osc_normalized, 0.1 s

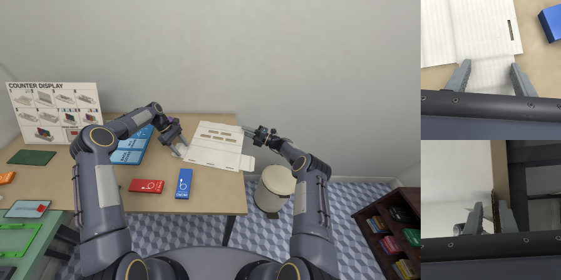R 745 -160 805, 49 87 1, 1 1 -100, 24. L 589 155 818, -25 -52 -82, -90 43 0, 59. Base. Head 2 47. Camera 52 2 1466, 68 2 -73, 3 -100 0

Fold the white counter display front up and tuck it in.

[0.003, 0.008, -0.008, -0.006, 0.000, 0.007, 0.57, 0.000, 0.000, 0.000, 0.000, 0.000, 0.000, -0.08, 0.000, 0.000, 0.000, 0.000, 0.000]
